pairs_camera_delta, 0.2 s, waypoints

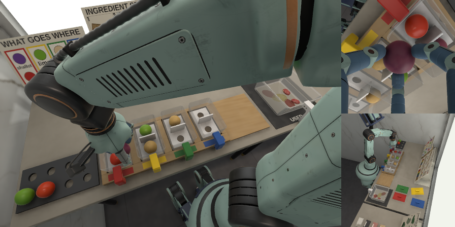R -136 97 417, -1 54 84, -56 -70 44, 38, tips 0 -26 147, 23 14 146, -24 14 147. Base. Head -29 57. Camera 528, 0 -54 -84

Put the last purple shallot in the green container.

position x=+48 y=-17 z=+12 rotation rx=+0.0 ry=+2.9 rz=+3.2 grip=-15 thumb thumb_x=+0 thumb_y=+7 thumb_z=-2 index index_x=-7 index_y=-5 index_z=-3 middle middle_x=+8 middle_y=-5 middle_z=-3
